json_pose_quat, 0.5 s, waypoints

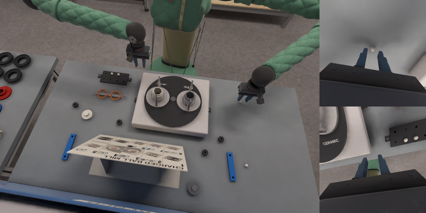R 544 -81 128, 0 0 -100, 14 -99 0, 30. L 545 495 45, 0 0 -100, 14 -99 0, 30. Base. Camera 1129 196 903, -43 -12 -89, -28 96 0
{"right": {"position": [0.544, -0.081, 0.128], "rotation": [0.002, -0.998, -0.070, -0.002], "gripper": 0.030}, "left": {"position": [0.545, 0.495, 0.045], "rotation": [0.001, 0.997, 0.071, -0.002], "gripper": 0.030}, "base": [0.000, 0.000, 0.000]}

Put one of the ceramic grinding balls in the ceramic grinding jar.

{"right": {"position": [0.566, -0.221, 0.056], "rotation": [0.000, -0.998, -0.070, 0.000]}, "left": {"position": [0.544, 0.494, 0.045]}}
